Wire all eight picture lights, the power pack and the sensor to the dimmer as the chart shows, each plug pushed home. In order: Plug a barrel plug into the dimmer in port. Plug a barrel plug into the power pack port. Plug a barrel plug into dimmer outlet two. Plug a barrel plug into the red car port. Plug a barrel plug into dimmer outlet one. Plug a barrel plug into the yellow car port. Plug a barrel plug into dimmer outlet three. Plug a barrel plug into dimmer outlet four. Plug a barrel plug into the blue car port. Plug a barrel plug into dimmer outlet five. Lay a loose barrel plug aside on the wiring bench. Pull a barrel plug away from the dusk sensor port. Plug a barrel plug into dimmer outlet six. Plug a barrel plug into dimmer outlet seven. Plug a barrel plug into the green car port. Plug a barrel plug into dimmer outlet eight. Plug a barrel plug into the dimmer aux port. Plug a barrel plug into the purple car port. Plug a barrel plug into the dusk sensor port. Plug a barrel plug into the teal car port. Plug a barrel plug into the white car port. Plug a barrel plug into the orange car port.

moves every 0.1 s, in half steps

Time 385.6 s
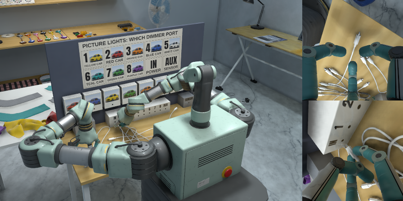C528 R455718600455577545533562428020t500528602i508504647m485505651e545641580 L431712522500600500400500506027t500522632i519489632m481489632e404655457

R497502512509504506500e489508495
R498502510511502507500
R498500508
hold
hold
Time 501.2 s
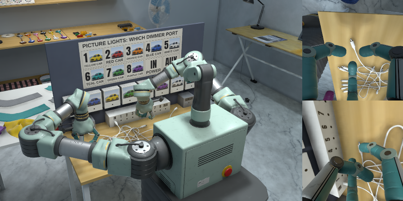C528 R495704604506585553477552418034t500528603i520511647m480511647e551621578 L427701526500600500413500549028t500522632i519489632m481489633e404646459

R577436487513470522500
R579442487511472523500m500500499
R581444488511470523500i500500499
R581444488509470525500
R579442487508472527500
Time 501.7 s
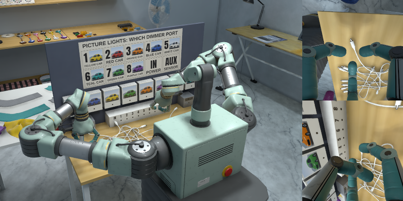C528 R512691601477578558486556418033t500528603i520511646m480511646e583612581 L427702526500600500413500549028t500522632i519489632m481489633e404646459

R577440487504472526500
R573438484502470525500e666516475
R570434481500468525500
R568434481500468525500
R566432480498470526500e657566450
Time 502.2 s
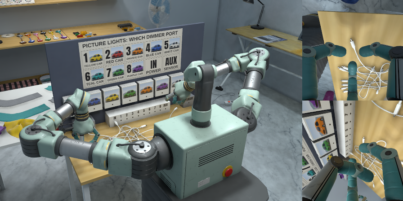C528 R527676598449570550494555417033t500528603i520511646m480511646e622616575 L427701526500600500413500549028t500522632i519489632m481489633e404646459

R562434479496470526500
R555442482495474521500
R542456485496478518500
R525472489
R510486494499494504500
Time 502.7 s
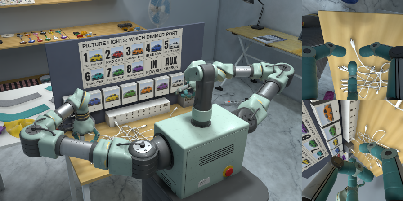C528 R537666594432563538501553415033t500528603i520511646m480511646e646630565 L427701526500600500413500549028t500522632i519489632m481489633e404646459

hold
hold
hold
hold
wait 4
B503497500
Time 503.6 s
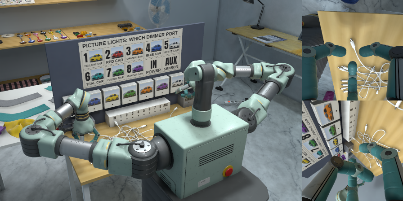C528 R537666594432563538501552415033t500528603i520511646m480511646e646630564 L427701526500600500413500549028t500522632i519489632m481489633e404646459

B512488500
B521478500
B525474500
B521479500
B512489500
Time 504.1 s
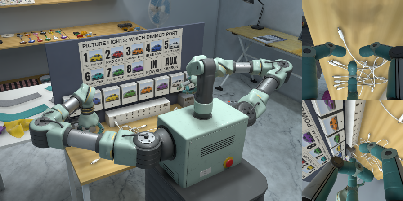C528 R540667609432563538501552414033t500528603i520511646m480511646e650630577 L431702541500600499413500549028t500522632i519489632m481489633e407646473

hold
hold
R495490485502500500500
hold
hold
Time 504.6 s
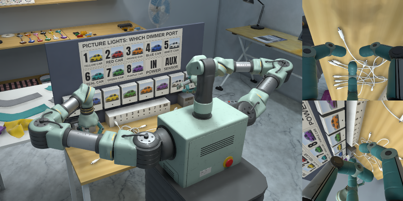C528 R539665607432563538501553415033t500528603i520511646m480511646e650630578 L430701538500600500413500549028t500522632i519489632m481489633e407646473

hold
hold
hold
hold
hold
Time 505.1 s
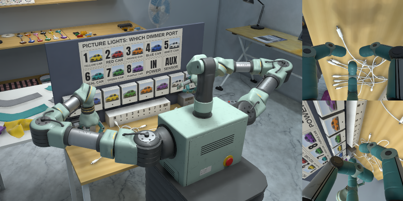C528 R540666608432563538501553415033t500528603i520511646m480511646e650631578 L430701539500600500413500549028t500522632i519489632m481489633e407646473

hold
L505494505500510500500
L511488513500520500500
L518482521500530500500
L521480525500538500500
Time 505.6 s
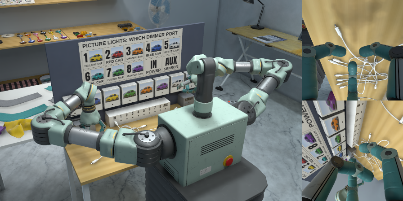C528 R540666608432563538501552415033t500528603i520511646m480511646e650630578 L432700542500600500418500558028t500522632i519489632m481489633e408645476

L524480528500542500500
L524480530500544500500
L526480531500544500500
L524482528500544500500
L524482528500544500500
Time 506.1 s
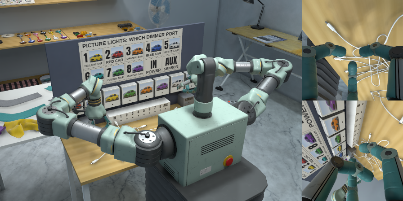C528 R540666608432563538501552415033t500528603i520511646m480511646e650630578 L437696549500600499442500582028t500522632i519489632m481489633e411641484

L524484528502544500500
L524486528502542500500
L524486528500542500500
L524486528500544500500
L525488526500544500500
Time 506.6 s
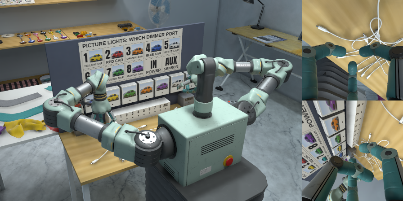C528 R540666608432563538501552415033t500528603i520511646m480511646e650630578 L443693556500600499473500596028t500522632i519489632m481489633e414637492

L525490526500544500500
L525492526500542498500
L524492528500542498500
L525492526502544500500
L525494526502544500500
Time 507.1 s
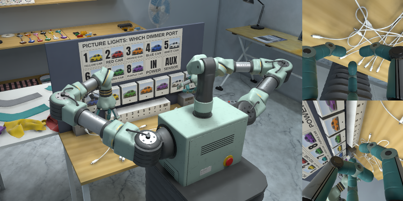C528 R540666608432563538501552415033t500528603i520511646m480511646e650631578 L448692562500600499503501600028t500522632i519489632m481489633e418634499

L527496527500544500500
L525498526500542500500
L525498526500544500500
L525498524502544500500
L523500524500544500500
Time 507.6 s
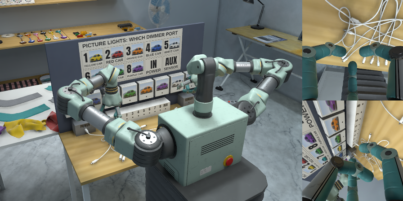C528 R540666608432563538501552415033t500528603i520511646m480511646e650631578 L454692569500600500541501591028t500522632i519489632m481489633e423632506

L523502524500542500500
L523502524500542500500
L526504522502544499500
L526506522502544499500
L526508522500544500500
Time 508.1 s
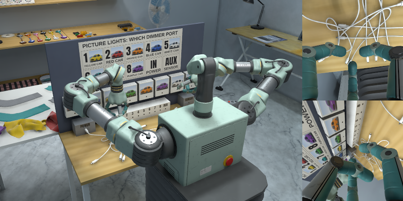C528 R540666608432563538501552415033t500528603i520511646m480511646e650631578 L460693575500600500569500572028t500522632i519489632m481489633e428632512

L524508522500542500500
L524508522500544500500
L524510522500544500500
L524510522500544500500
L524512522500542500500
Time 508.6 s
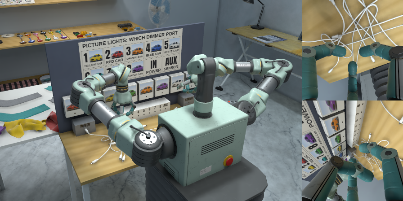C528 R540666608432563538501552415033t500528603i520511646m480511646e650630578 L465695581500600499590501544028t500522632i519489632m481489633e433632519

L524514522502542499500
L524514522502544499500
L524516522500544500500
L524516522500544500500
L524518522500542500500
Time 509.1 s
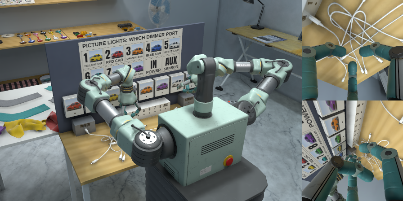C528 R540666608432563538501552415033t500528603i520511646m480511646e650630578 L471699587500600499599500512028t500522632i519489632m481489633e439633524

L524518522502542500500
L524520522502544500500
L523520524500544500500
L523522524500544500500
L523522524500544500500
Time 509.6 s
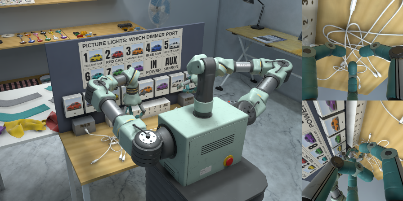C528 R540666608432563538501552415033t500528603i520511646m480511646e650630578 L476704593500600499597500478028t500522632i519489632m481489633e446636530

L523522524500544500500
L525520526500542500500
L525522526502542499500
L525524526502544499500
L525530526502544500500
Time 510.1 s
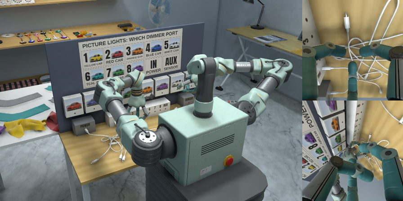C528 R540666608432563538501552415033t500528603i520511646m480511646e650630578 L482710600500600500584500446028t500522632i519489632m481489633e453640535

L524534528500544500500
L526544529500542500500
L524550528500542500500
L523548526502538500500
L518538521502530500500
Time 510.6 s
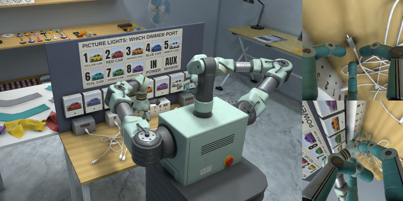C528 R540666608432563538501552415033t500528603i520511646m480511646e650630578 L487720607500600499562500422028t500522632i519489632m481489633e464648541

L510522510502518500500
L503508503
hold
hold
hold
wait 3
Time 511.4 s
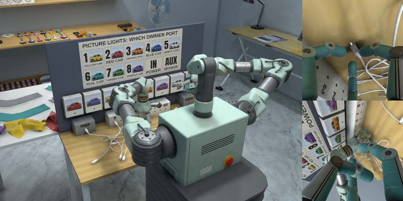C528 R540666608432563538501552415033t500528603i520511646m480511646e650630578 L489724609500600500556500417028t500522632i519489632m481489633e467650542

hold
L499508494
L502520492
L502524492
L501518494
L499510496
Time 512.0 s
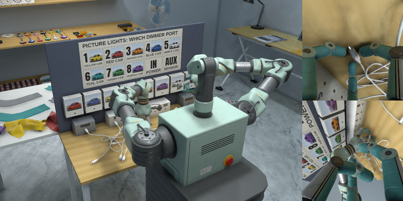C528 R540666608432563538501552415033t500528603i520511646m480511646e650630578 L489727608500600500556500417028t500522632i519489632m481489633e467652542

L499506496
hold
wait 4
L499498498
hold
hold
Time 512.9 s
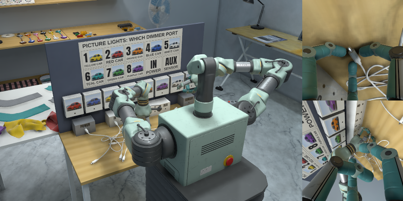C528 R540666608432563538501552415033t500528603i520511646m480511646e650630578 L488729608500600500556500417028t500522632i519489632m481489632e467653542

L501498496
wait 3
L503496497
L503498497
hold
L499500498
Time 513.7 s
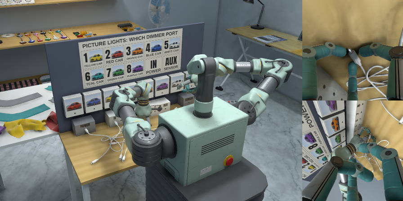C528 R540666608432563538501552415033t500528603i520511646m480511646e650630578 L489729608500600500556500417028t500522632i519490632m481489632e467653542

hold
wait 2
Lt500494500i496502500m504502500
hold
hold
Lt500497500i496502500m504502500
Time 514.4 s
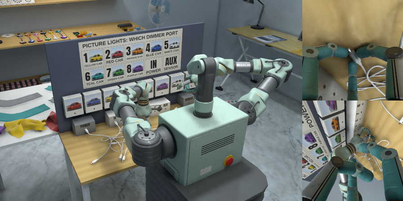C528 R540666608432563538501552415033t500528603i520511646m480511646e650630578 L489729608500600500556500417019t500516632i516491632m484491632e468653543

Lt500502501i496502501m500500501
Lm499500500
Lt500500499i499501499m502501499
Lt500497498i497502497m504503497
hold
